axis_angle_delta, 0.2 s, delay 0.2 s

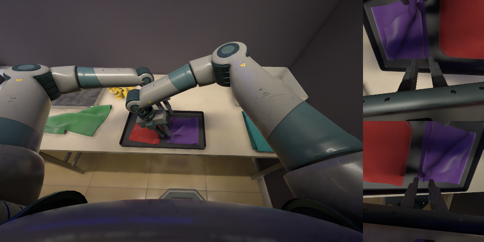R 456 97 74, 0 -32 -95, -1 -95 32, 27. L 595 92 76, 0 -33 -95, 1 95 -33, 27. Base. Camera 128 3 676, 56 2 -83, 3 -100 0

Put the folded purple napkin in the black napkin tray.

right position: 0.0 0.2 0.2; rotation: 0.97 0.21 -0.12 0.5; gripper: 3.0
left position: 0.0 0.2 0.2; rotation: 0.96 0.29 0.00 1.0; gripper: 2.4
base: 0.0 0.0 0.0
